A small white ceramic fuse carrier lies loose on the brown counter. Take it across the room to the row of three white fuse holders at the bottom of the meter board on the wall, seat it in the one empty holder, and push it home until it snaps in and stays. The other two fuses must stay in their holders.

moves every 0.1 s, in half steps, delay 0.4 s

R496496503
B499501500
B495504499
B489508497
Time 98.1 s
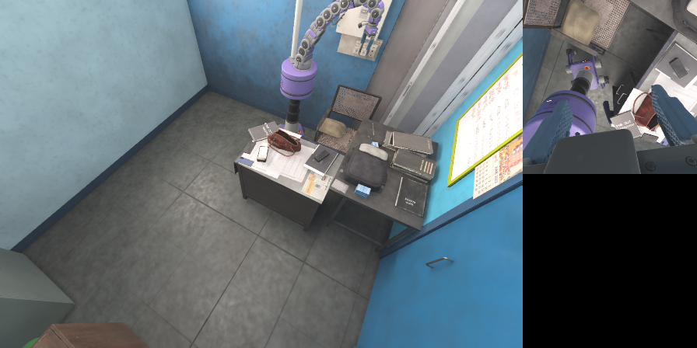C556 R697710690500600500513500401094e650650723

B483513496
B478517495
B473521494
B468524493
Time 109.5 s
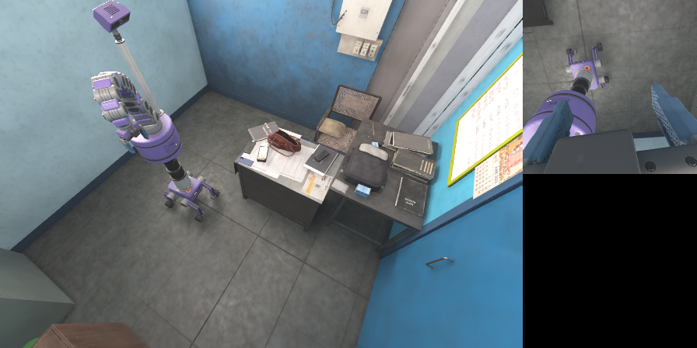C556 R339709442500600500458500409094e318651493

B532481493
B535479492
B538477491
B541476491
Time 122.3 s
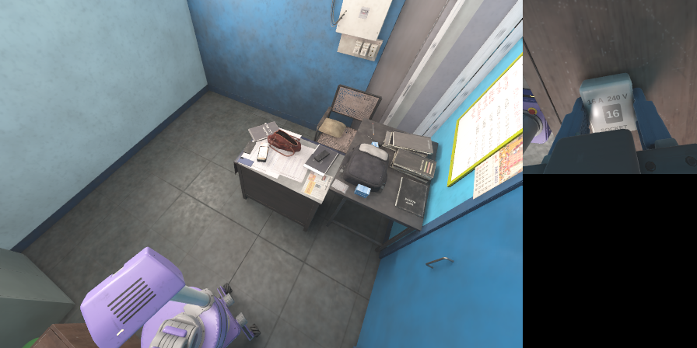C556 R415884082500600500449500414051e412773117

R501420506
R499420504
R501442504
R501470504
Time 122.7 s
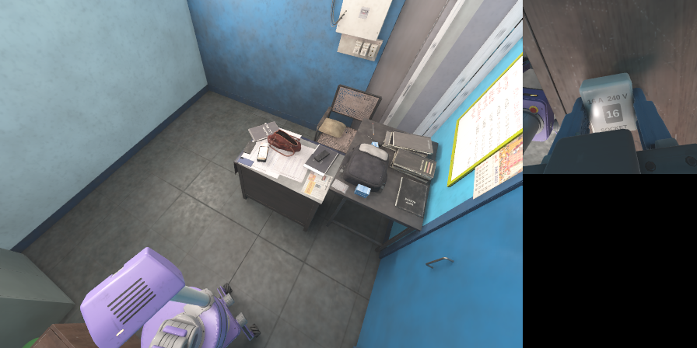C556 R415877082500600500449500414052e412767117

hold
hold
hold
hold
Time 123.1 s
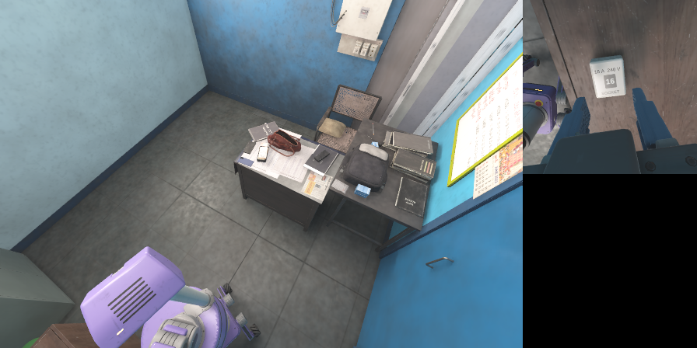C556 R416863082500600500449500414052e413752118

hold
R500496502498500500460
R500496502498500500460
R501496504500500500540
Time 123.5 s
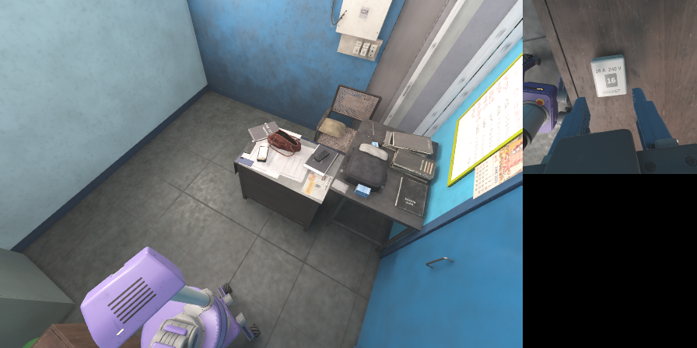C556 R416863083500600501449501414051e413752118

R501506504500502500540
R499518504500506500540
R501526504500508500538
R501524506500508500500
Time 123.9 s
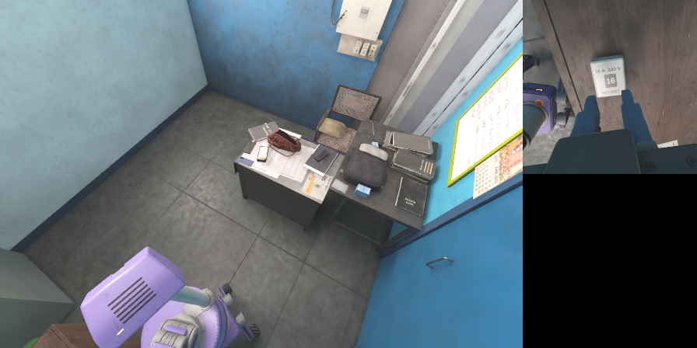C556 R416863082500600500449500414027e413752118

R501514504
R500502502498502500508
R500508502
R500520502
